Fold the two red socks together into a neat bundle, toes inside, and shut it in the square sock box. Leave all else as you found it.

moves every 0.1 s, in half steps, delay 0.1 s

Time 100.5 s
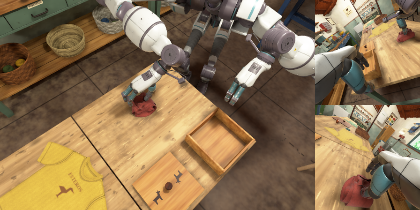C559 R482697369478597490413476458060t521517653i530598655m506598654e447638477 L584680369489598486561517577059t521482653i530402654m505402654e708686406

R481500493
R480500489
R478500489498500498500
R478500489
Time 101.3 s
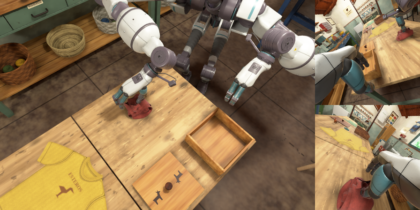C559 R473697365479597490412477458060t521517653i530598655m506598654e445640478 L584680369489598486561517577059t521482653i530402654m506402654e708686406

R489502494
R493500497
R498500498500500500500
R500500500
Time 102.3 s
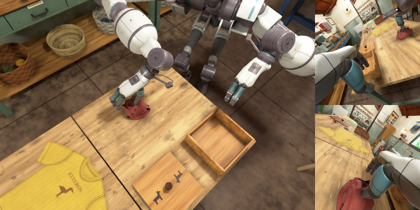C559 R471697364480597490412477458060t521517653i530598655m506598654e445640479 L584680369489598486561517577059t521482653i530402654m505402654e708686406

R500490498
R500494498
hold
hold
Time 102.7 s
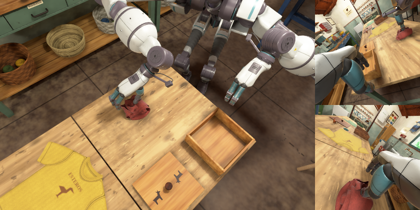C559 R471695364480597490412477458060t521517653i530598655m506598654e445639479 L584680369489598486561517577059t521482653i530402654m505402654e708686406

hold
R494502499
R487504496
R483506493
R482506491
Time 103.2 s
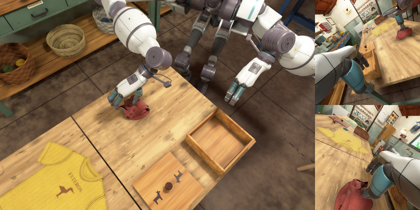C559 R469696363480597490412477458060t521517653i530598655m506598654e444640479 L584680369489598486561517577059t521482653i530402654m505402654e708686406

R482504491
R482504491
R482504491
R480504491
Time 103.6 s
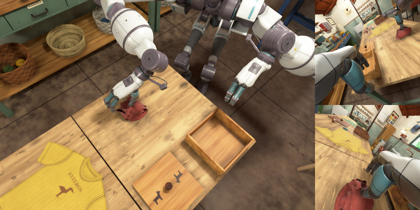C559 R465697361480597490412477458060t521517653i530598655m506598654e444641479 L584680369489598486561517577059t521482653i530402654m505402654e708686406

R480502491500500498500
R482502491
R484502490
R485500492e504494497
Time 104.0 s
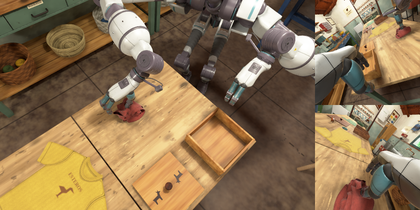C559 R461698359481598490412478458060t521517653i530598655m506598654e444642479 L584680369489598486561517577059t521482653i530402654m505402654e708686406

R491500495e504494497
hold
hold
hold
hold
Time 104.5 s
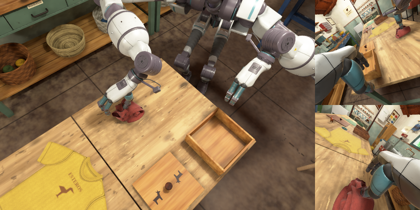C559 R460698358480598490412478458060t521517653i530598655m506598654e444641479 L584680369489598486561517577059t521482653i530402654m505402654e708686406

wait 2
R502504502501500504500
R507506503499500506500
R509508503497500507500
R509506503497500505500
R511504504499500504500
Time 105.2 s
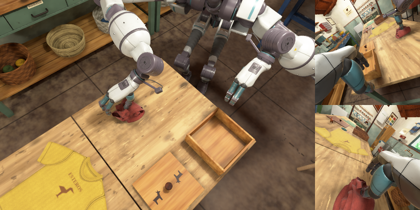C559 R461699359477597489413474458060t521517653i530598655m506598654e444641479 L584680369489598486561517577059t521482653i530402654m505402654e708686406

R513504504499500504500
R515502504499500506500t501501500
R517502506499500506500
R519500507499500504500
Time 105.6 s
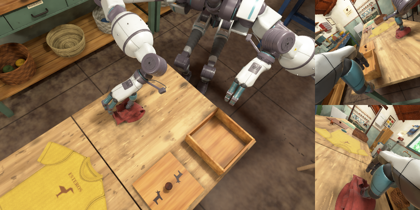C559 R464699360473595488414470458060t521518653i530598655m506598654e445640477 L584680369489598486561517577059t521482653i530402654m506402654e708686406

R521500507498500502500
R521500507498500502500
R521502505t500499500
R519502503
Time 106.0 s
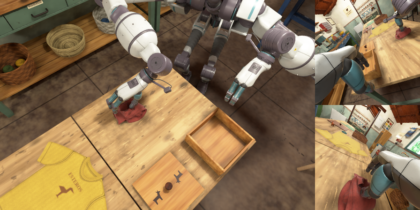C559 R468699361471595486415468459059t521519653i530598655m506598654e446640477 L584680369489598486561517577059t521482653i530402654m505402654e708686406

R517502504500500502500
R510500502
R504500501500500500500t500499500
Rt500498500
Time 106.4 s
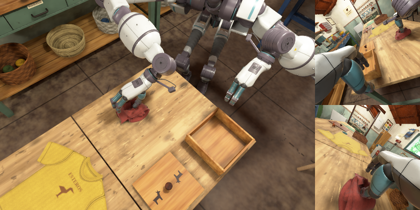C559 R471699362470594486415467459059t521518653i530598655m506598654e447640476 L584680369489598486561517577059t521482653i530402654m505402654e708686406

hold
hold
R506502497
R512502496
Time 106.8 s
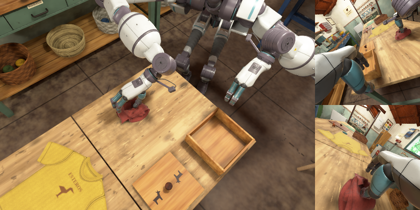C559 R471700362470595486415467459060t521517653i530598655m506598654e447640475 L584680369489598486561517577059t521482653i530402654m505402654e708686406

R514504496
R514504496498500500500
R512504496
R510502497
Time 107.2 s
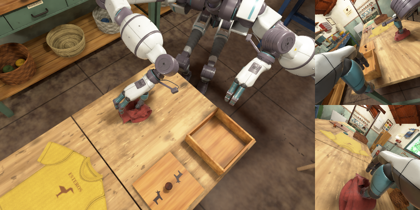C559 R474700361470594486415467459060t521517653i530598655m506598654e448640474 L584680369489598486561517577059t521482653i530402654m505402654e708686406

R506502497
Rt501500500
hold
hold
R504482501
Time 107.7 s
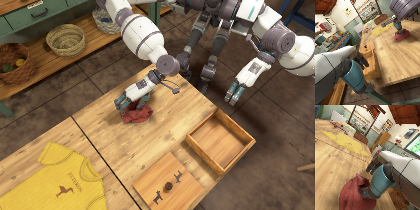C559 R475700360470594486415467459060t521518653i530598655m506598654e449640473 L584680369489598486561517577059t521482653i530402654m506402654e708686406

R507462503
R509450505500500498500
R506450511t499500500
R493450523503498495500
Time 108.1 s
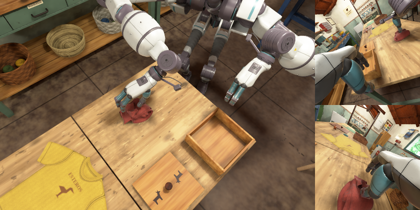C559 R477692361471595485415468459060t522518653i530598655m506598654e449636475 L585680369489598486561517577059t521482653i530402654m506402654e708686406

R481450535505492493500
R465450550506486489500
R453456564506484487500e440514584
R450466570506484487500e435530591
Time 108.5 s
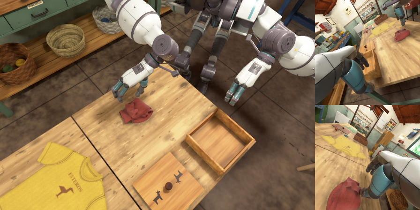C559 R472682370477597487416474452060t521518653i530598655m506598654e440635489 L585680369489598487561517577059t521482653i530402654m506402654e708686406

R455478574508484489500e441538588
R459482575508484489500e448544583
R463484574509486491500e456536582
R465486578509486491500e464526582
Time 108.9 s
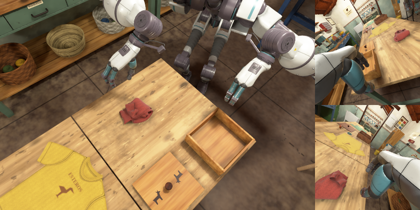C559 R463677386487599490421483441060t521518653i530598655m506598654e429643507 L584680369489598487561517577059t521482653i530402654m505402654e708686406

R470490581507486491500e464538584
R470492581507486491500e468540584
R468496582507486493500
R472494579507488493500
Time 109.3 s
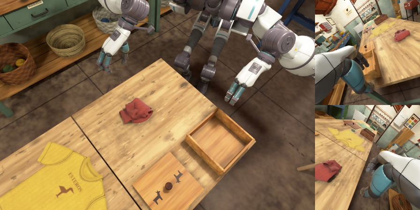C559 R456675404493600493427491432060t521518653i530598655m506598654e422650526 L584680369489598486561518577059t521482653i530402654m506402654e708686406

R477494578507490493500
R481496576507490495500e486532571
R481498574505490495500e490536566
R480502570505492495500
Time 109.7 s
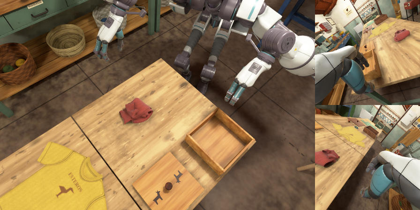C559 R452674421497600497433496426060t521518653i530598655m506598654e419656542 L585680369489598486561518577059t521482653i530402654m505402654e708686406

R484500565506492497500
R489500558506494497500
R491500548504496497500
R494502527
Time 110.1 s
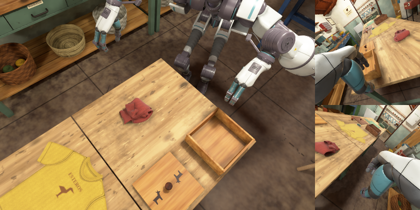C559 R448674435500600500437499422060t521518653i530598655m506598654e419660555 L584680369489598486561517577059t521482653i530402654m505402654e708686406

hold
hold
R502500500
L498500500500498500500t500502500i500498500m500498500
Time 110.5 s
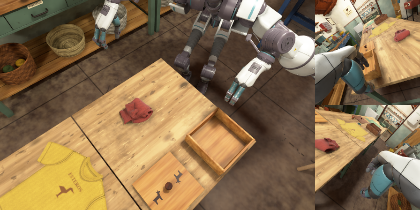C559 R448674437500600500437500422060t521518653i530598655m506598654e419660556 L584680369489598486561517577059t521482653i530402654m505402654e708686406

L482496501502494500500t500506500i500495500m500494500
L465494499502490500500t500509500i500492500m500491500
R498502498 L453494499502488498500t500511500i500490500m500489500
L449490498502486498500t500512500i500489500m500489500
